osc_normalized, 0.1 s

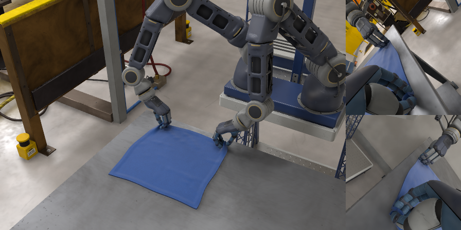R 507 -355 813, 0 1 -100, 1 100 1, 5, tips 13 33 102, 18 50 104, 4 52 104, -10 50 102. L 490 -98 813, 0 0 -100, -17 99 0, 7, tips 13 -32 102, 17 -50 104, 4 -53 104, -10 -52 102. Camera 1534 368 1779, -67 -44 -60, -53 85 -2

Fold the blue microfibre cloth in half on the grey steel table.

[0.002, 0.000, 0.006, 0.000, 0.000, 0.000, 0.96, -0.002, 0.009, 0.003, 0.000, 0.000, 0.000, 0.000, 0.000, 0.000, 0.000, 0.000, 0.000, 0.001, -0.003, 0.004, 0.000, 0.000, 0.000, 0.93, 0.000, 0.000, 0.000, 0.000, 0.008, 0.000, 0.000, 0.006, 0.001, 0.000, 0.000, 0.000]
